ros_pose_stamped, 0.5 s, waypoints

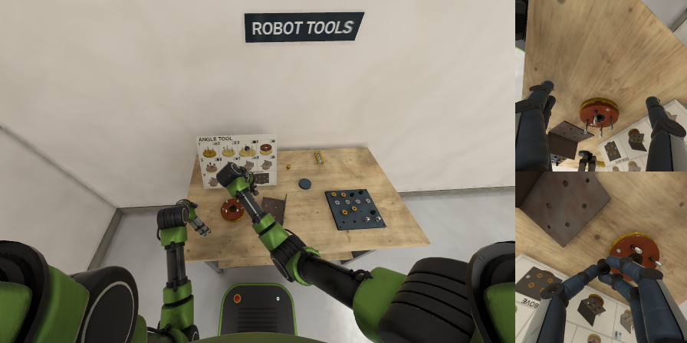R 539 51 116, 0 -1 -100, -66 75 0, 2, tips 0 -11 144, 12 15 147, -12 2 144. L 427 262 97, 13 -22 -97, 86 50 0, 126, tips 0 75 145, 12 -74 147, -12 -74 147. Base. Head 0 52. Camera 108 1 846, 62 0 -78, 0 -100 0
right_pose: {position: {x: 0.5386, y: 0.0511, z: 0.1157}, orientation: {x: 0.355, y: -0.935, z: 0.002, w: 0.002}}
right_gripper: {position: 0.0021}
right_thumb: {thumb_x: 0.0000, thumb_y: -0.0106, thumb_z: 0.1441}
right_index: {index_x: 0.0115, index_y: 0.0150, index_z: 0.1469}
right_middle: {middle_x: -0.0115, middle_y: 0.0023, middle_z: 0.1444}
left_pose: {position: {x: 0.4270, y: 0.2624, z: 0.0973}, orientation: {x: 0.494, y: 0.860, z: -0.065, w: 0.114}}
left_gripper: {position: 0.1261}
left_thumb: {thumb_x: 0.0000, thumb_y: 0.0752, thumb_z: 0.1454}
left_index: {index_x: 0.0115, index_y: -0.0741, index_z: 0.1465}
left_middle: {middle_x: -0.0115, middle_y: -0.0741, middle_z: 0.1465}
base: {forward: 0.0000, left: 0.0000, turn_left: 0.000}
head: {pan: 0.001, tilt: 0.901}

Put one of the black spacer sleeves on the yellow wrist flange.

right_pose: {position: {x: 0.5420, y: 0.1497, z: 0.1045}, orientation: {x: 0.355, y: -0.935, z: -0.001, w: 0.001}}
right_gripper: {position: 0.0000}
right_thumb: {thumb_x: 0.0000, thumb_y: 0.0004, thumb_z: 0.1391}
right_index: {index_x: 0.0115, index_y: -0.0038, index_z: 0.1383}
right_middle: {middle_x: -0.0115, middle_y: 0.0043, middle_z: 0.1454}
left_pose: {position: {x: 0.4270, y: 0.2626, z: 0.0972}, orientation: {x: 0.494, y: 0.860, z: -0.065, w: 0.114}}
head: {pan: -0.001, tilt: 0.901}
